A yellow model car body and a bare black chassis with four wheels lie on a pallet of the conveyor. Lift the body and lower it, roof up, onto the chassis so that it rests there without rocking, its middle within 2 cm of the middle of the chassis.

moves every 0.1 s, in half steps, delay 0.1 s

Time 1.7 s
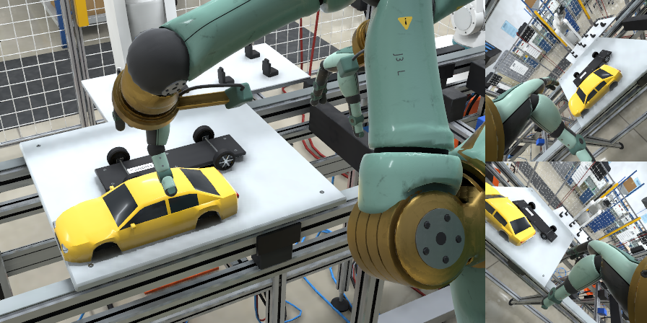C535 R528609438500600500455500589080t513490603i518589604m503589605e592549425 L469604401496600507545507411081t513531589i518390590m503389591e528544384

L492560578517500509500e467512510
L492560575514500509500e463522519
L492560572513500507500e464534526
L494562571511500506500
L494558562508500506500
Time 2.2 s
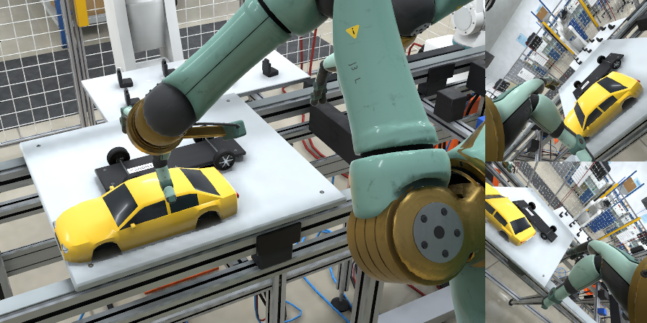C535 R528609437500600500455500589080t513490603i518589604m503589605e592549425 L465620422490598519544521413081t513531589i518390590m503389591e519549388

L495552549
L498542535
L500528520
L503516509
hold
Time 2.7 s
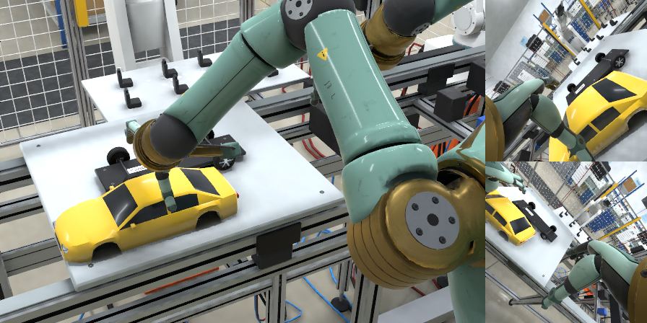C535 R528609438500600500455500589080t513490603i518589604m503589605e592549425 L464633435488597522543525414081t513531589i518390590m503389591e515560396

hold
hold
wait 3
L506502497
hold
hold
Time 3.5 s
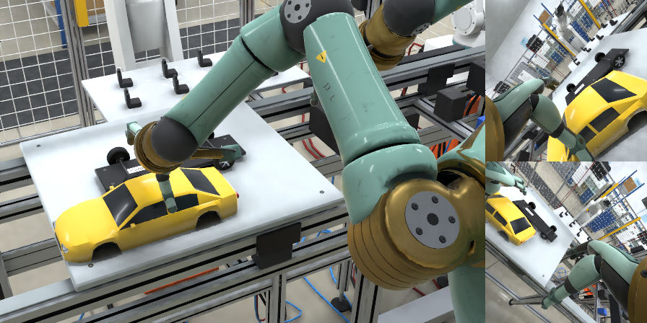C535 R528609438500600500455500589080t513490603i518589604m503589605e592549425 L464633435488597523543526414081t513531589i518390590m503389591e515561397

hold
L503508500
L503518503501500499500
L501530504
L501536501
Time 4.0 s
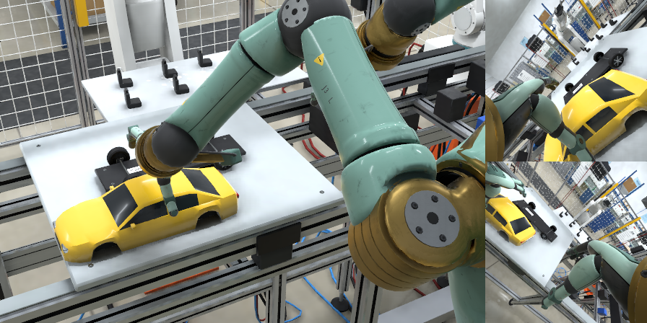C535 R528609438500600500455500589080t513490603i518589604m503589605e592549425 L464637436488597523544526414081t513531589i518390590m503389591e514563398

L501534499
L504528499
L504518499
L504510499
L503506497
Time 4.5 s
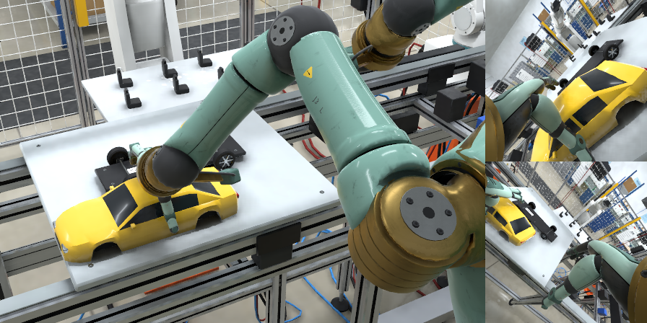C535 R528609438500600500455500589080t513490603i518589604m503589605e592549425 L464643436488597523544526414081t513531589i518390590m503389591e512568399

hold
hold
Lt500497503i500505504m500505504
Lt500491508i500513510m500512509
Lt500489509i500513509m500512509
Lt500491507i500514509m500512508
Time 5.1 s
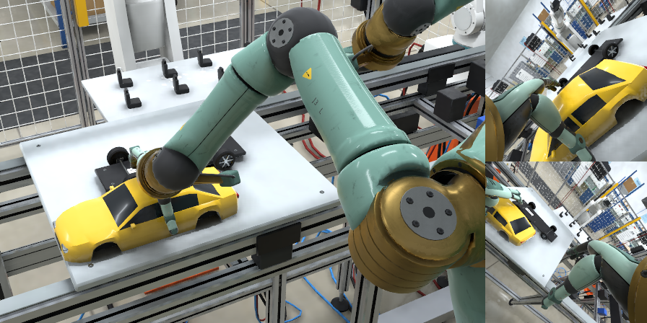C535 R528609438500600500455500589080t513490603i518589604m503589605e592549425 L464644436488597523544526414081t513526594i518397596m503397597e512568399

Lt500494503i500513507m500513506
Lt500496502i500512506m500513505
Lt500495502i500513503m500512502
Lt500493504i500499500m500510501
Lt500492504m500499500
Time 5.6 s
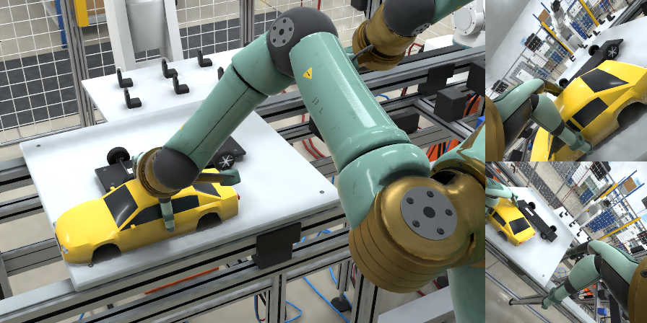C535 R528609438500600500455500589080t513490603i518589604m503589605e592549425 L464643436488597523544526414081t513516600i518416605m503415605e512568399

L504502499t500493502i500508502m500503501
Lt500481504i499521504m500509501
Lt501471503i499527503m500516500
Lt502469504i499523502m500512500
L503506497t502468504i499521502
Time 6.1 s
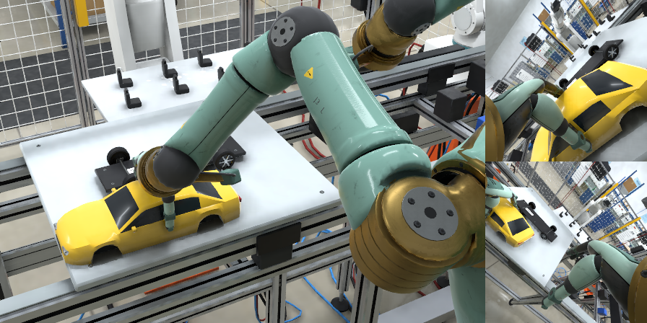C535 R528609438500600500455500589080t513490603i518589604m503589605e592549425 L464643436488597523544526414081t512515601i518416606m503418606e512568399

Lt502469504i499521502m500510500
Li500520502
hold
L503506497500500500500
Le483490488
Le466480477
Le459478470
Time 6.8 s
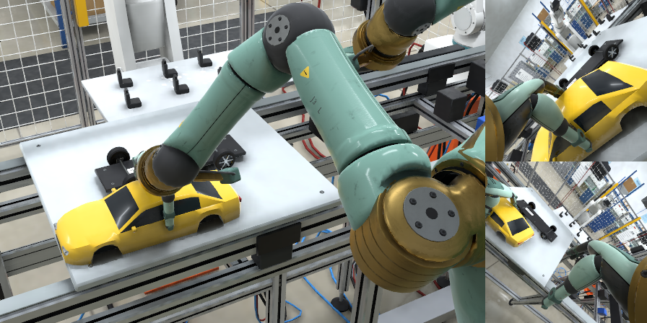C535 R528609438500600500455500589080t513490603i518589604m503589605e592549425 L464643436489597523544525414081t513515602i518416606m503418606e511567398

R501502499 Le458482466
L503504497e468486470
L503496497
L503482500
L503462500
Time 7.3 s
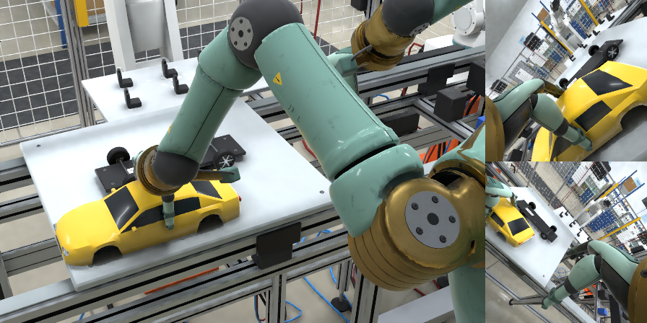C535 R528609438500600500455501589080t513490603i518589604m503589605e592549425 L463641436489597522544525414081t514514602i518416606m503418606e503561390

L506446503
L508436514
L511444537500500500500
L512462564499500499500
L512480581499498499500t499470504i499521502
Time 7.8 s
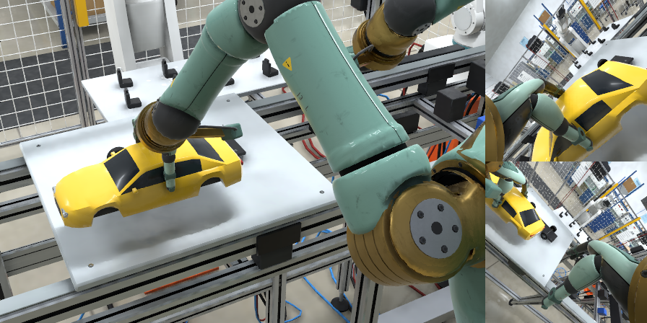C535 R528609437500600500455500589080t513490603i518589604m503589605e593549425 L465628442489597522544525414081t514514602i518416606m503418606e505553385

L513492588
L515500586500500500500
L515506578500500500500
L512508564t500470503i499517501
L512510550
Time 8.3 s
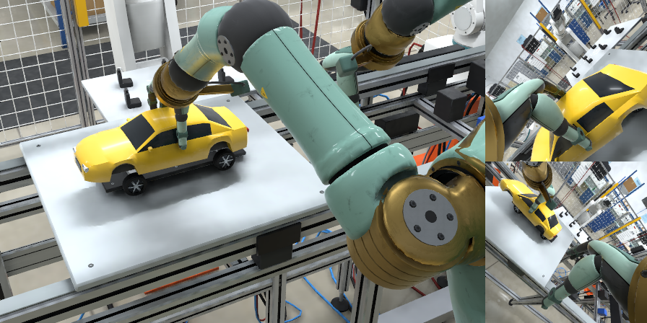C535 R528609438500600500455500589080t513490603i518589604m503589605e592549425 L467627466490597520545523414081t513513602i518419607m503419606e500563390

L509512535
L510510521
L507506510
hold
hold
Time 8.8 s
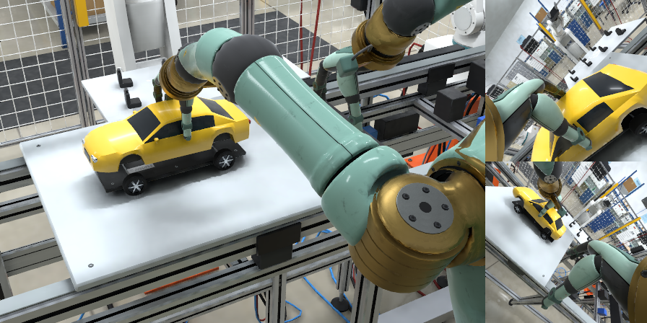C535 R528609438500600500455500589080t513490603i518589604m503589605e592549425 L468629474490597521545523414081t513513602i518419607m503419606e499573394

hold
L509502494500498500500
L509502494
L510504493504500499500t499471503i500517501m501510500
L510508490507502499500
L509510492
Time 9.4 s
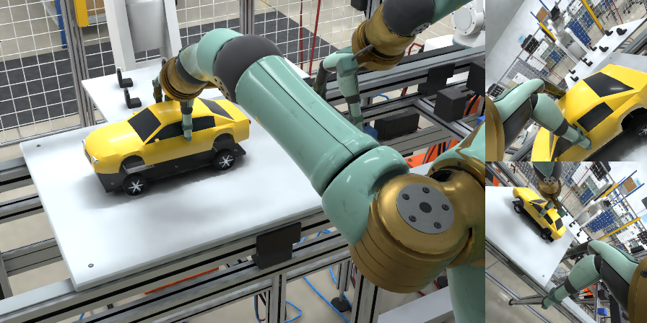C535 R528609438500600500455500589080t513490603i518589604m503589605e592549425 L468630474490597522546524414081t513513602i518419607m503419606e499573394

L507510493
L507512496
L507512496
L507512496
L507512493
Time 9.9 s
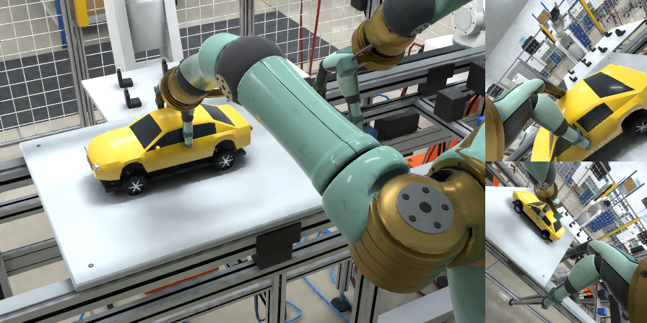C535 R528609438500600500455500589080t513490603i518589604m503589605e592549425 L468633474491597524545525414081t512513602i518419607m504419606e500575395

L507510493
L509510494
L507510493
L507512493
L506514494
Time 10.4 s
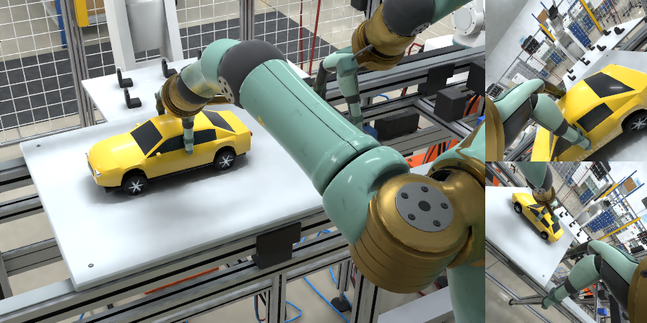C535 R528609438500600500455500589080t513490603i518589604m503589605e592549425 L468635473491597524545525414081t512513602i519419607m504419606e500576396

L506512494
L507510493
L509512494t501471503i498516501
L506500494
hold
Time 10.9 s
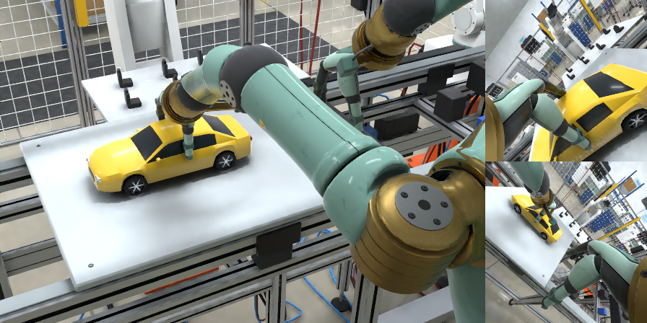C535 R528609437500600500455500589080t513490603i518589604m503589605e592549425 L468638473491597524545526415081t512513602i518418606m504419606e500577397

L504500496
hold
hold
hold
Lt499482504i500510502m500507500
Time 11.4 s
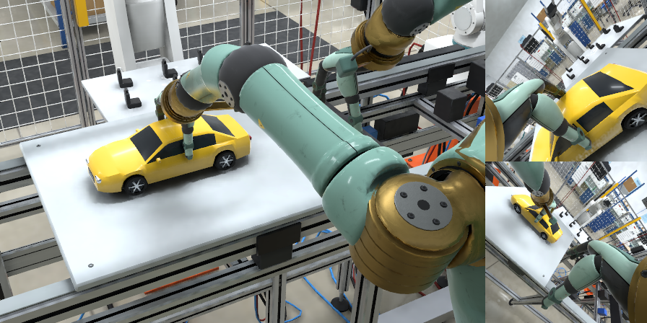C535 R528609438500600500455500589080t513490603i518589604m503589605e592549425 L468638473491597523545525414081t513513602i517418606m504419606e500577396

L507502496t500497501i500501500m500501500
Lt500501500i500498500m500499500
Lt501501500i500496499m500497500
Lt500501499i500495498m500496500
Lt500503499i500491497m500492499
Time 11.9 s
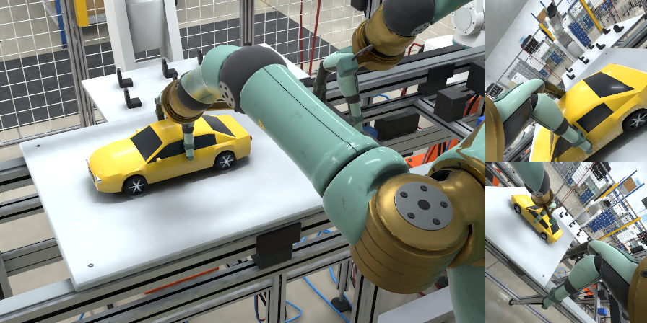C535 R528609438500600500455500589080t513490603i518589604m503589605e592549425 L468638473491597524545525414081t513516601i518417606m504417606e500577396

Lt500508496i500485493m500484493
Lt500507495i500485493m500485492
Li500487493
Lt501501498i500491494
Lt500500499i500493495m500498499
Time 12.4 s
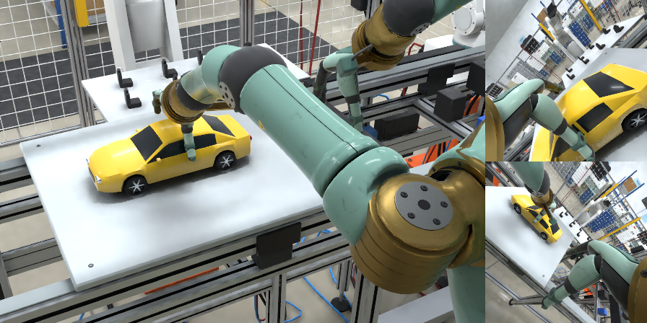C535 R528609438500600500455500589080t513490603i518589604m503589605e592549425 L468638474491597524545525414081t513524597i518402600m503400599e500577396

Lt500499500
hold
hold
Li501497497
Li501497497
Li500497497
Li500497497
Li500497497
Li500497497
Li500497497
Li500497497
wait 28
L509496494t500503498i500496496m500496497
L509486494t500506495i500492493m500494495
L507468493t500505496i501492493m500495496
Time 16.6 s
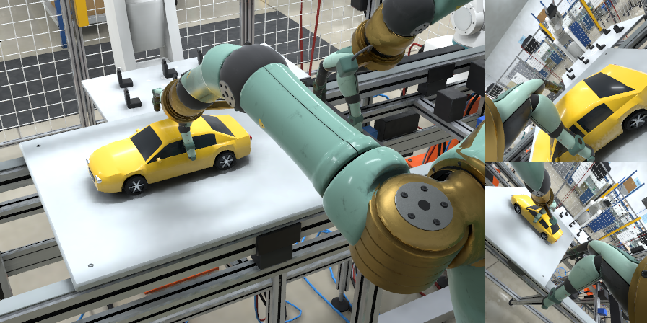C535 R528609438500600500455500589080t513490603i518589604m503589605e592549425 L468637473491597524545525414081t513524596i517398598m503396597e500577396

L506446492i501494494
L504430484i501496496
L502420465i500497497
L501422449i500497497
L501438441i500497497
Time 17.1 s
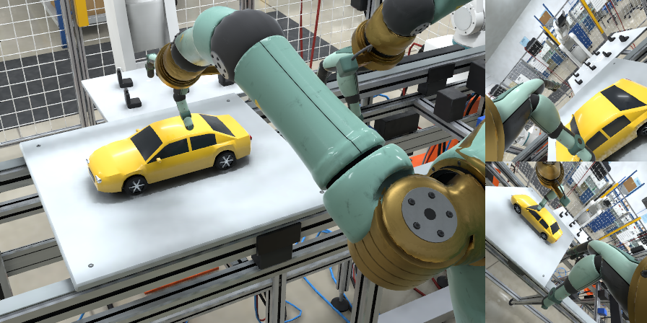C535 R528609438500600500455500589080t513490603i518589604m503589605e592549425 L468619469491597524545526415081t513528592i518394595m503393594e499565390

L499458445500500500500i500497497
L499476459i500498497
L502490473i500498497
L503498486i500498497
Li500497497
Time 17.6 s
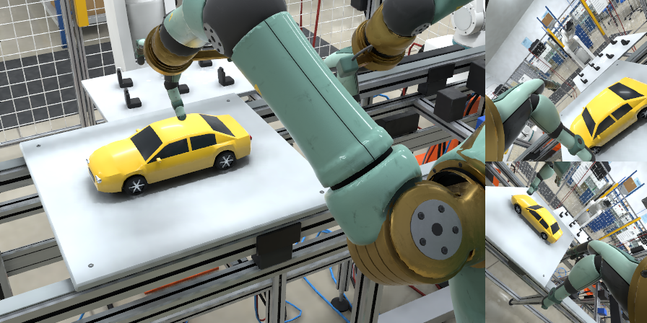C535 R528609437500600500455500589080t513490603i518589604m503589605e592549425 L466610458491597525545526415081t513528592i518394595m503393594e498554379

Li500497496
L506502497i500497496
Li500497497
Li501498497
L507502496i501498497
Li501498497
Li500498497
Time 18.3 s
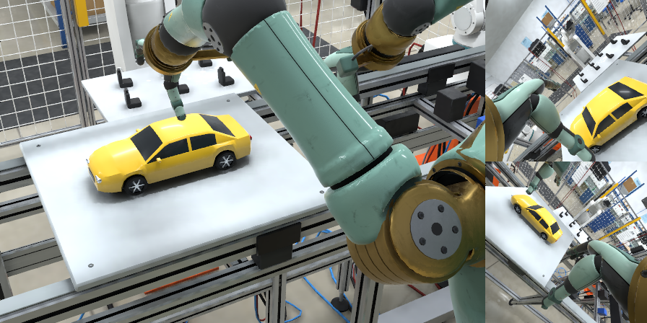C535 R528609438500600500455500589080t513490603i518589604m503589605e592549425 L466610458491597524545526415081t513528592i518394595m503393594e498553379

L506502497i500497497
Li500497497
Li500497497
Li500497497
Li500497497
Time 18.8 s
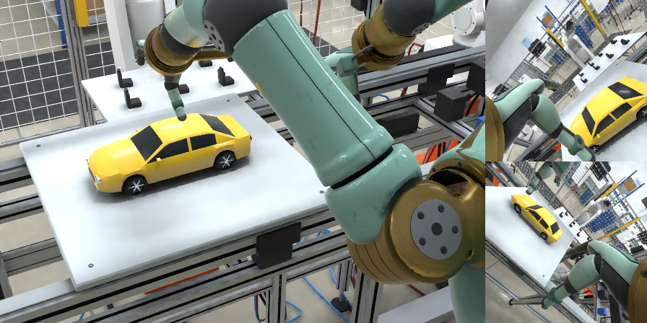C535 R528609438500600500455500589080t513490603i518589604m503589605e592549425 L467610458491597524545525415081t513528592i518394595m503393594e498553379

Li500497497
Li500498497
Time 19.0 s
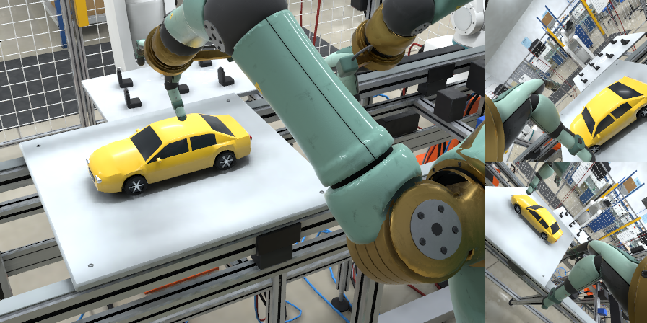C535 R528609438500600500455500589080t513490603i518589604m503589605e592549425 L467610458491597524545525415081t513528592i518394595m503393594e498553379

Li500498497
Li500498497
Li500497497
Li501497496
Li501497496
Li500497497
Li500498497
Li500498497
Li500498497
Li500498497
Li500497497
Li500497497
Li501497497
Li501497497
Li500497497
Li500497497
Li500498497
Li500498497
Li500498497
Li500497497
Li500497496
Li500497496
Li501497497
Li501498497
Li501498497
Li500498497
Li500498497
Li500497497
Li500497497
Li500497497
Li500497497
Li500497497
Li500497497
Li500497497
Li500498497
Li500498497
Li501498497
Li501497497
Li500497496
Li500497496
Li500497497
Li500498497
Li500498497
Li500498497
Li500498497
Li501497497
Li501497497
Li500497497
Li500497497
Li500497497
Li500497497
Li500498497
Li500498497
Li500498497
Li501497497
Li501497496
Li500497496
Li500497497
Li500498497
Li500498497
Li500498497
Li500498497
Li500497497
Li501497497
Li501497497
Li500497497
Li500497497
Li500497497
Li500498497
Li500498497
Li500498497
Li500497497
Li500497496
Li501497496
Li501497497
Li501498497
Li500498497
Li500498497
Li500498497
Li500497497
Li500497497
Li500497497
Li500497497
Li500497497
Li500497497
Li500497497
Li500498497
Li501498497
Li501498497
Li500497497
Li500497496
Li500497496
Li500497497
Li500498497
Li500498497
Li500498497
Li501498497
Li501497497
Li500497497
Li500497497
Li500497497
Li500497497
Li500497497
Li500498497
Li500498497
Li500498497
Li501497497
Li501497496
Li500497496
Li500497497
Li500498497
Li500498497
Li500498497
Li500498497
Li501497497
Li501497497
Li500497497
Li500497497
Li500497497
Li500497497
Li500498497
Li500498497
Li500498497
Li500497497
Li501497496
Li501497496
Li500497497
Li500498497
Li500498497
Li500498497
Li500498497
Li500497497
Li500497497
Li501497497
Li501497497
Li500497497
Li500497497
Li500498497
Li500498497
Li500498497
Li500497497
Li500497496
Li501497496
Li501497497
Li500498497
Li500498497
Li500498497
Li500498497
Li500497497
Li500497497
Li500497497
Li501497497
Li501497497
Li500497497
Li500498497
Li500498497
Li500498497
Li500497497
Li500497496
Li500497496
Li500497497
Li501498497
Li501498497
Li501498497
Li500498497
Li500497497
Li500497497
Li500497497
Li500497497
Li500497497
Li500497497
Li500498497
Li500498497
Li500498497
Li500497497
Li501497496
Li501497496
Li500497497
Li500498497
Li500498497
Li500498497
done
